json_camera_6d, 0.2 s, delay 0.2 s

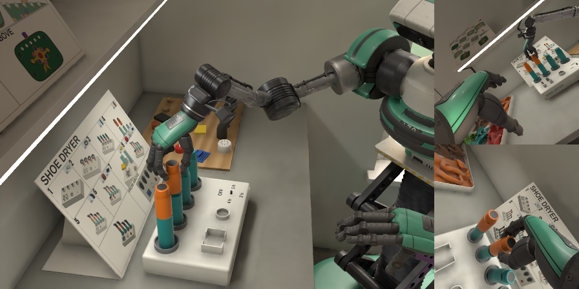R -99 60 1004, 0 85 53, -92 21 -34, 28, tips 14 24 124, 23 67 125, 5 68 125, -10 43 56, -22 42 51. L 255 175 757, -59 56 58, 75 65 14, 96, tips 15 12 123, 21 -106 124, 4 -106 125, -13 -107 122, -28 -104 102. Base. Camera 806, 1 -84 -54
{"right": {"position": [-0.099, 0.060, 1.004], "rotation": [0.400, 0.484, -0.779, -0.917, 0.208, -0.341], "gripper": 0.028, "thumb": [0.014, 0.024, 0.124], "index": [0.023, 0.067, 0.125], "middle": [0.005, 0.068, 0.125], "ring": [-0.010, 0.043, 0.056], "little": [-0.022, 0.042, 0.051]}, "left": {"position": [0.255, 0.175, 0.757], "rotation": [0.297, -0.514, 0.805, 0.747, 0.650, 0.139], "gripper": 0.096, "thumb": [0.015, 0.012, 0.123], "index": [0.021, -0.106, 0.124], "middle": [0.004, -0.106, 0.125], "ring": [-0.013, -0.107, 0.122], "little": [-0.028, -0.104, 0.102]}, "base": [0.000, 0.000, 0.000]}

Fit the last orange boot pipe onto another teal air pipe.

{"right": {"position": [-0.099, 0.067, 1.008], "rotation": [0.399, 0.484, -0.779, -0.917, 0.208, -0.341], "gripper": 0.013, "thumb": [0.016, 0.049, 0.117], "index": [0.022, 0.054, 0.121], "middle": [0.006, 0.055, 0.121], "ring": [-0.010, 0.044, 0.056], "little": [-0.022, 0.042, 0.051]}, "left": {"position": [0.255, 0.175, 0.757], "rotation": [0.297, -0.514, 0.805, 0.747, 0.650, 0.139], "gripper": 0.096, "thumb": [0.015, 0.012, 0.123], "index": [0.021, -0.106, 0.124], "middle": [0.004, -0.106, 0.125], "ring": [-0.013, -0.107, 0.122], "little": [-0.028, -0.104, 0.102]}, "base": [0.000, 0.000, 0.000]}
